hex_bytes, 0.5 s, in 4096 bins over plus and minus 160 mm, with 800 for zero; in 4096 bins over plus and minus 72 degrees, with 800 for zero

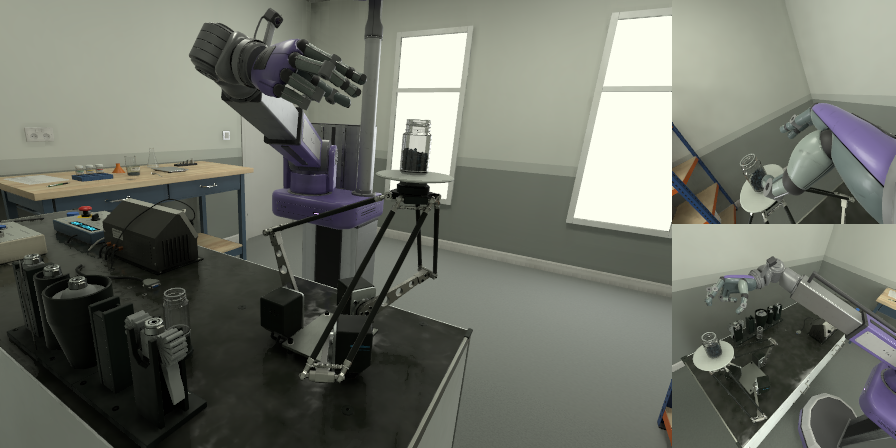R 14 -38 520, 89 45 4, 14 -19 -97, 68, tips 15 6 122, 24 89 123, 6 89 123, -8 31 78, -18 32 70. Camera 400, 1 27 96, 100 -4 0

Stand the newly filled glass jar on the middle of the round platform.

done
